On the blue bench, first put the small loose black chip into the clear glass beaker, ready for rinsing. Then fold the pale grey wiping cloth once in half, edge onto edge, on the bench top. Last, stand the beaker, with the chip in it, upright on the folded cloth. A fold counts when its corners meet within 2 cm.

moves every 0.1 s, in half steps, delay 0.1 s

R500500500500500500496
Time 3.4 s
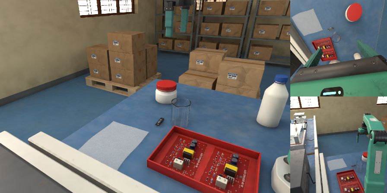C526 R526522415500600500552500586110

R499510497500496500500
R493526495500488500487
R490552489500478500500
R483576484500468500490
R480592481500460500500
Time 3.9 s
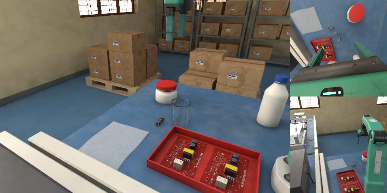C526 R524529413500600500542500591087

R478602480500456500491
R476606479500454500500
R476606479500452500491
R476606479500452500500
R476606479500452500491
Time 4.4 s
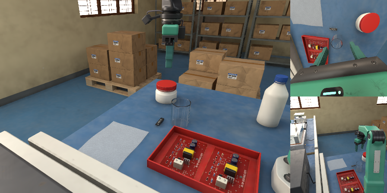C526 R520549409500600500514500599069

R477608477500454500500
R477608477502454501489
R478608480502454501500
R480608481500452500500
R485604485500454500500
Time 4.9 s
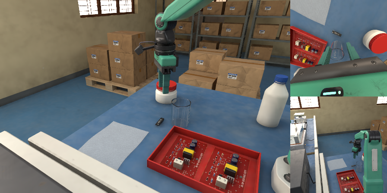C526 R515574405500600500477500597049

R488598488500458500500
R491582492500464500500
R493564495502472501500
R497546497502480501500
R500530500500488500500
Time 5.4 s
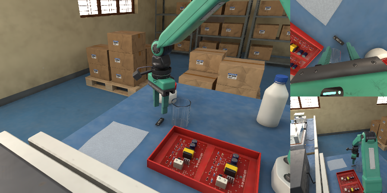C526 R513590403500600500453500588049

R500518500500494500500
hold
hold
hold
R500504500
R500520500
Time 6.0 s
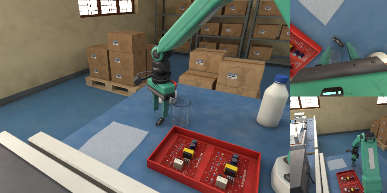C526 R513593403500600500451500587049

R500538500
R500548500
R500548500
R500538500
R500528500
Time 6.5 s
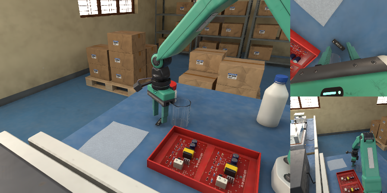C526 R513600403500600500451500587049

hold
hold
hold
R500500500500500500485
hold
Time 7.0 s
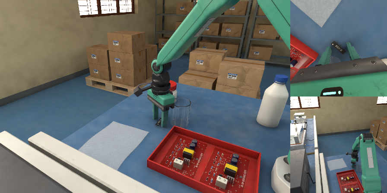C526 R513603403500600500451500587049

hold
hold
R500500500500500500488
hold
R500500500500500500489
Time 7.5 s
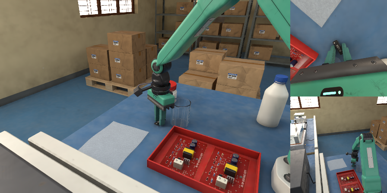C526 R513603403500600500451500587022

hold
hold
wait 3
R500480500
R500458500
R500426500500504500500
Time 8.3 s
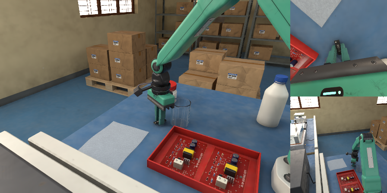C526 R513601403500600500451500587015

R500406500500512500500
R500394500500524500500
R503394499500534500500
R512402498500540500500
R524414499500544500500
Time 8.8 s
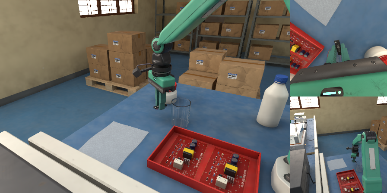C526 R513582403500600500464500593015

R542434498498544499500
R560454497498544499500
R574476495498542499500
R579494495500538500500
R565510495500530500500
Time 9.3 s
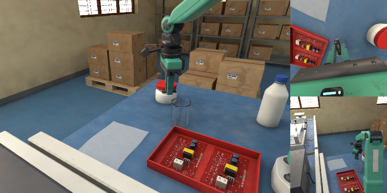C526 R524571402500600500494500600015

R546520498500520500500
R527522498
R515520500500506500500
hold
hold
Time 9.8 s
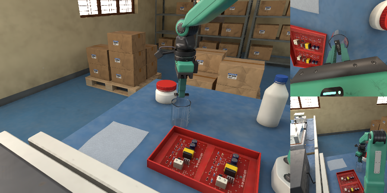C526 R532574402500600500506500600015

R500502500
hold
hold
R499518502
R501536503
R501552503
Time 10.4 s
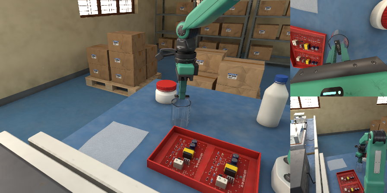C526 R532577402500600500507500600015

R502558501
R500560500
R500562500
R500562500
R500562500
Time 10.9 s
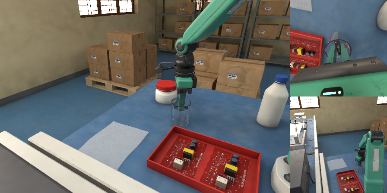C526 R532590402500600500507500600015

R500558500
R500550500
R500540500
R500528500500500500514
R500516500500500500504
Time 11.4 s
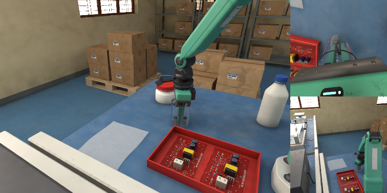C526 R532600402500600500507500600016

hold
hold
hold
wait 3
R500480500
R500456500
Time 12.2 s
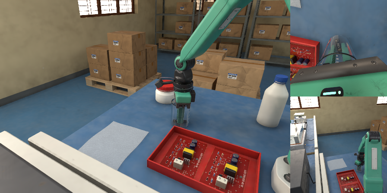C526 R532600402500600500507500600019

R500426500
R500404500
R500390500
R496384500500502500508
R482388497500510500500
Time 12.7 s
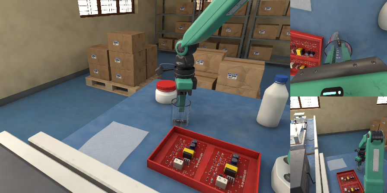C526 R532586402500600500507500600019

R460402492500520500510
R428444484498526499500
R401488482498528499506
R384524476498526499500
R378540476500526500507
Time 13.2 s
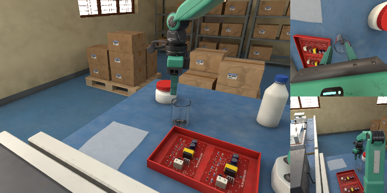C526 R519570400500600500521500598041

R378548476500524500500
R378550476502524501509
R379558477502524501500
R385564479501524503500
R403574482502520501500
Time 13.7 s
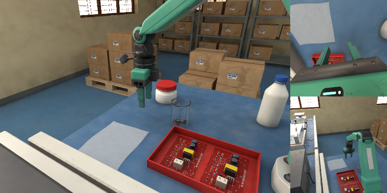C526 R496578396501600500537500593057

R424578485502516501500
R450570489
R472558494
R487542499
R496528500
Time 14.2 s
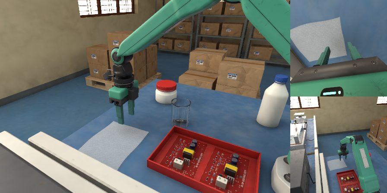C526 R481594393500600500546500589057

R500516500500502500500
hold
hold
hold
R504512500
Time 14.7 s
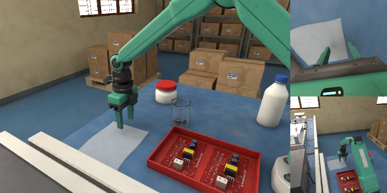C526 R481596393500600500547500588057

R507524499
R509532499
R507530499
R504526500
R500518500
